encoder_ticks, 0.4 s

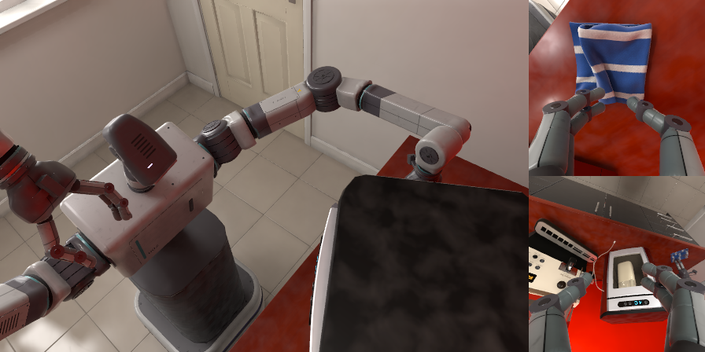R joints 167 46 -63 108 135 -115 -24, 339 -160 1362, 47 17 -87, -34 94 0, 69, tips 0 -44 146, 12 43 146, -12 43 147. L joints 134 64 -110 73 -78 99 55, 624 460 961, -3 -4 -100, 68 73 -5, 30, tips 0 23 144, 12 -24 145, -12 -24 145. Torso joints 127. Camera 763 -191 1868, -46 42 -78, 75 65 -9
3951,2566,1326,3272,3586,739,1770,69,0,-44,146,12,43,146,-12,43,147,3570,2777,794,2879,1162,3172,2673,30,0,23,144,12,-24,145,-12,-24,145,127

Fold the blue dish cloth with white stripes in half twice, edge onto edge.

3950,2566,1326,3272,3586,739,1770,69,0,-44,146,12,43,146,-12,43,147,3551,2786,793,2895,1159,3149,2690,37,0,28,146,12,-27,146,-12,-27,146,127
